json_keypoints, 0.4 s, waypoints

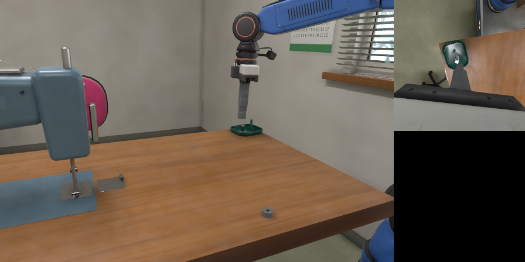R 657 280 68, 1 2 -100, -96 30 0, 0. Camera -123 775 299, 88 -37 -30, -39 -92 2
{"arm": {"points": [655.8, 278.2, 187.7, 666.1, 277.1, 67.8, 647.0, 283.1, 67.7]}}

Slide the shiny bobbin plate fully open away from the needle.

{"arm": {"points": [618.6, 356.2, 192.9, 629.5, 363.5, 73.2, 610.1, 368.3, 73.5]}}
